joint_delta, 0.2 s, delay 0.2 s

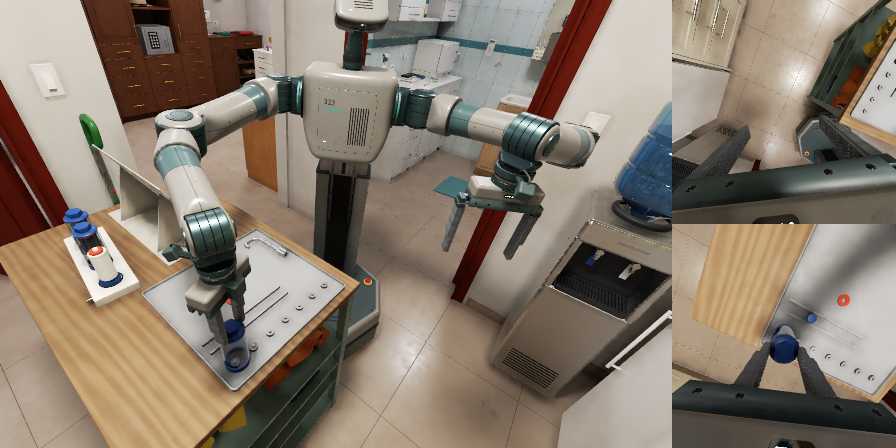R joints 89 20 -97 59 -86 83 -37, 767 -171 142, -1 0 -100, -97 24 1, 51. L joints 94 55 -78 103 -85 104 -131, 587 347 297, 0 0 -100, 0 -100 0, 128. Torso joints 755. Base. Camera 1141 53 727, -80 -4 -60, -11 99 8

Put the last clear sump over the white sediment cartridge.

R500504500507498496503486 L500500500499500500500500 B500500500
